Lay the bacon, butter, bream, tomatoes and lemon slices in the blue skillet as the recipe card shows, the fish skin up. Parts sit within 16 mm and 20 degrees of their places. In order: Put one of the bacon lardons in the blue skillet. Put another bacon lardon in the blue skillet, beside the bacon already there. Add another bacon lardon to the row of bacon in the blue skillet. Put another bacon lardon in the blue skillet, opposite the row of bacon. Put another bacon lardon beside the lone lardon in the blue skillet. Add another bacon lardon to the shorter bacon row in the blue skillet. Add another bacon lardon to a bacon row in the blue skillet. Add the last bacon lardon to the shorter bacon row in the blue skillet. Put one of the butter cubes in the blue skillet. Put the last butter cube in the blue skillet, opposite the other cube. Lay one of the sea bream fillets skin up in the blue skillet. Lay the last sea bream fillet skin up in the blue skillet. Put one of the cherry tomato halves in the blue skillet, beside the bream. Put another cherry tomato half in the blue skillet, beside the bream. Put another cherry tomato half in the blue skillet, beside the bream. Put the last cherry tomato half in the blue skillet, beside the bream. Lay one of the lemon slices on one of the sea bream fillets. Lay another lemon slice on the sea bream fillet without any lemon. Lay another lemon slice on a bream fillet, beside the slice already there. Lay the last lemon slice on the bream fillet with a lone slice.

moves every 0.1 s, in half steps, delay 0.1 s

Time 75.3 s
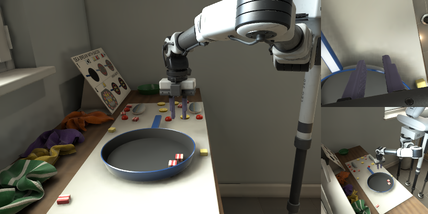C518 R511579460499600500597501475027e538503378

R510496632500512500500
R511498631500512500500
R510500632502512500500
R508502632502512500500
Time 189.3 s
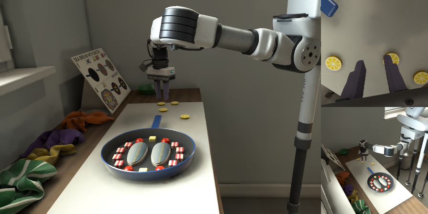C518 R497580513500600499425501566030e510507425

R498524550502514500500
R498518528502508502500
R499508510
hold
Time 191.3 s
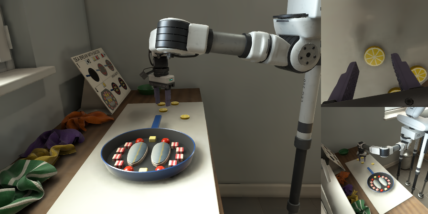C518 R497591520500600500430500571053e508514433

R500522500
R500510500
hold
hold
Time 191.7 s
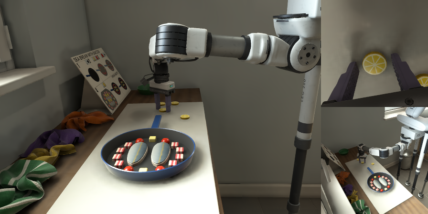C518 R497595520500600500430500571053e507516433

R500500500500500500481
hold
hold
hold
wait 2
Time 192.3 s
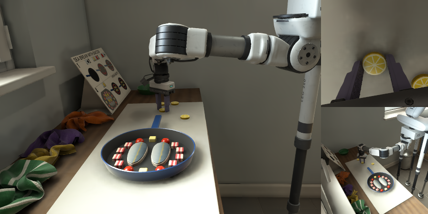C518 R497595520500600500430500571036e507516433

R500496500
R500478496
R497460484500498500500
R490450455500490500500
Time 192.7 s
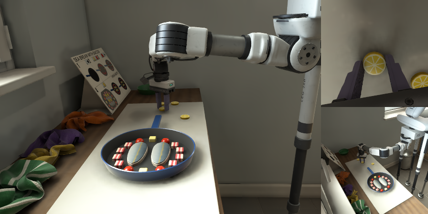C518 R497591519500600500429500571035e508513431

R485452421500484500500
R481458393500478500500
R479466377500476498500e537480392
R477474372500476498500
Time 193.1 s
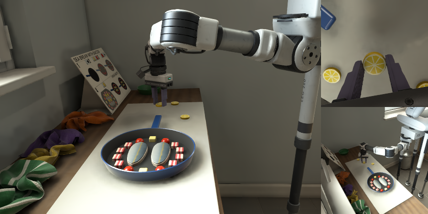C518 R493582499500600500420499560035e514507412

R474482368500476498500
R474486366498476500500
R476488366498476500500
R476492366500476500500
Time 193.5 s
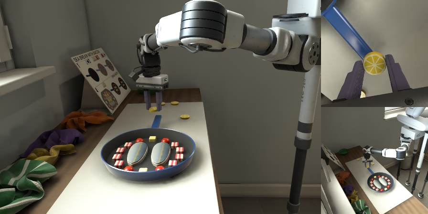C518 R488579472500600500411500545035e526504391

R476496368500476500500
R474498368498476500500e566504430
R474500368498476498500
R474506368500476498500
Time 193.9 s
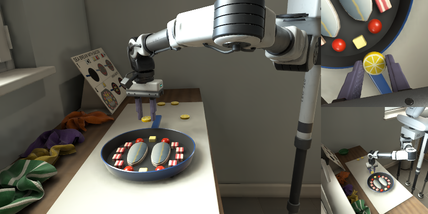C518 R483578444500600500404500529035e540504376

R479510371500476500500
R480514385498478500500
R483518403498482500500
R486522431500486500500
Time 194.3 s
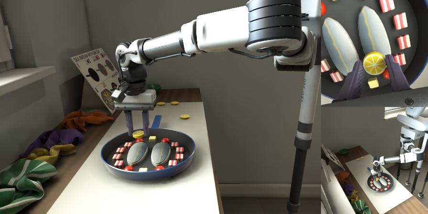C518 R479581420500600500401500514035e550506368

R492522455500490500500
R496514478
hold
R500500500
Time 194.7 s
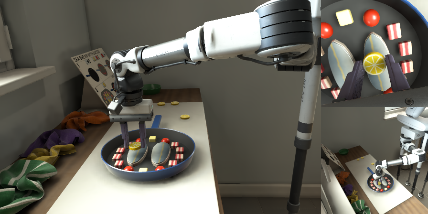C518 R478584414500600500400500510035e552508366

hold
R500502500
R500514500
R498528500
R498532502
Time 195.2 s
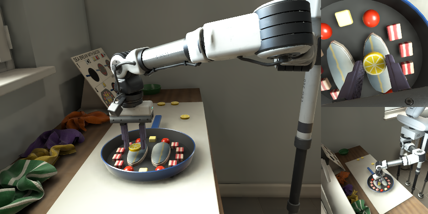C518 R477587414500600500400500510035e552509366

R498528502
R500514500
hold
R500500500
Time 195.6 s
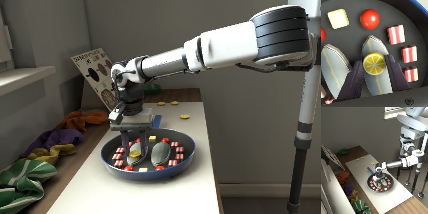C518 R477591414500600500400500510035e551511366

hold
R500500500500500500517
hold
hold
hold
